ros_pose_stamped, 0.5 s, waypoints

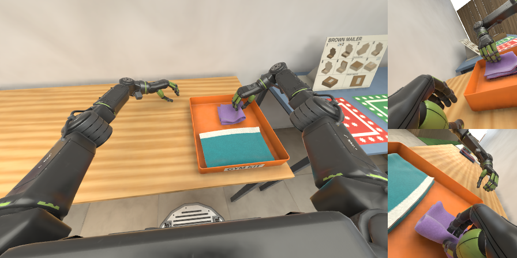R 578 -289 60, -7 17 -98, 1 99 17, 9, tips 19 38 123, 21 62 125, 4 61 125, -13 57 121, -28 58 109. L 670 49 85, 4 -58 -81, -40 74 -55, 31, tips 15 -24 124, 21 -70 125, 4 -70 125, -13 -70 122, -28 -73 109. Base. Head -5 52. Camera 100 -8 527, 61 -5 -79, -9 -100 0
right_pose: {position: {x: 0.5777, y: -0.2892, z: 0.0601}, orientation: {x: 0.000, y: -0.996, z: -0.085, w: 0.035}}
right_gripper: {position: 0.0085}
right_thumb: {thumb_x: 0.0186, thumb_y: 0.0382, thumb_z: 0.1234}
right_index: {index_x: 0.0210, index_y: 0.0622, index_z: 0.1253}
right_middle: {middle_x: 0.0041, middle_y: 0.0611, middle_z: 0.1249}
right_ring: {ring_x: -0.0129, ring_y: 0.0566, ring_z: 0.1215}
right_little: {little_x: -0.0277, little_y: 0.0578, little_z: 0.1090}
left_pose: {position: {x: 0.6697, y: 0.0490, z: 0.0853}, orientation: {x: 0.202, y: -0.931, z: 0.303, w: 0.044}}
left_gripper: {position: 0.0307}
left_thumb: {thumb_x: 0.0150, thumb_y: -0.0240, thumb_z: 0.1243}
left_index: {index_x: 0.0209, index_y: -0.0696, index_z: 0.1250}
left_middle: {middle_x: 0.0042, middle_y: -0.0700, middle_z: 0.1250}
left_ring: {ring_x: -0.0126, ring_y: -0.0704, ring_z: 0.1216}
left_little: {little_x: -0.0277, little_y: -0.0726, little_z: 0.1090}
base: {forward: 0.0000, left: 0.0000, turn_left: 0.000}
head: {pan: -0.089, tilt: 0.906}

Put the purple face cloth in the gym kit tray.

right_pose: {position: {x: 0.5782, y: -0.2949, z: 0.0417}, orientation: {x: -0.001, y: -0.998, z: -0.049, w: 0.036}}
right_gripper: {position: 0.0000}
right_thumb: {thumb_x: 0.0172, thumb_y: 0.0535, thumb_z: 0.1173}
right_index: {index_x: 0.0205, index_y: 0.0503, index_z: 0.1214}
right_middle: {middle_x: 0.0044, middle_y: 0.0561, middle_z: 0.1230}
right_ring: {ring_x: -0.0128, ring_y: 0.0560, ring_z: 0.1213}
left_pose: {position: {x: 0.6695, y: 0.0487, z: 0.0854}, orientation: {x: 0.202, y: -0.931, z: 0.302, w: 0.044}}
left_thumb: {thumb_x: 0.0151, thumb_y: -0.0237, thumb_z: 0.1244}
left_index: {index_x: 0.0209, index_y: -0.0691, index_z: 0.1251}
left_middle: {middle_x: 0.0041, middle_y: -0.0705, middle_z: 0.1250}
left_ring: {ring_x: -0.0127, ring_y: -0.0710, ring_z: 0.1217}
left_little: {little_x: -0.0276, little_y: -0.0731, little_z: 0.1090}
base: {forward: 0.0000, left: -0.0001, turn_left: 0.000}
